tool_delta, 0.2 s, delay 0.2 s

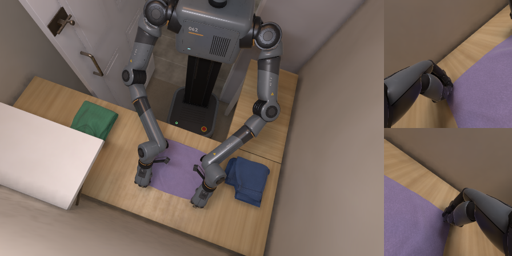R -130 1066 91, 5 100 -4, -36 -2 -93, 0, tips 16 44 124, 24 51 125, 6 49 124, -13 47 121. L 103 1066 13, -6 100 -1, 42 3 91, 0, tips 17 -47 119, 24 -54 123, 6 -55 124, -13 -52 121. Base. Camera 1887, 8 94 33, 100 -8 0

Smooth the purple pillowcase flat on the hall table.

R501496484498499499500t504524489i499485494m500494497r499501500 L501501482503500500500t502489495i499509496m500506497r500499500 B500500500
